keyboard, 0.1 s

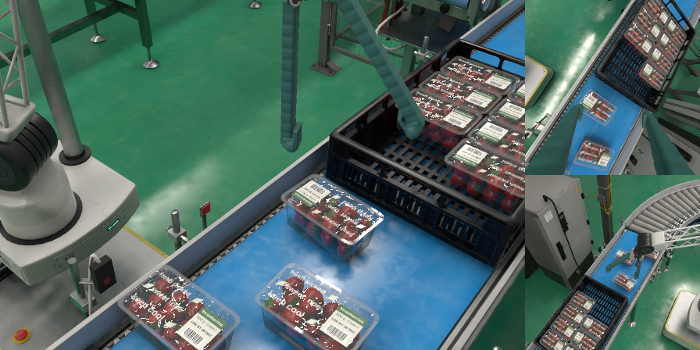R 146 620 768, 28 94 -19, 92 -32 -23, 190. Camera 856, -1 68 73, 100 1 0

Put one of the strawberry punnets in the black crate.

> a1 f7 s1 i3 e2
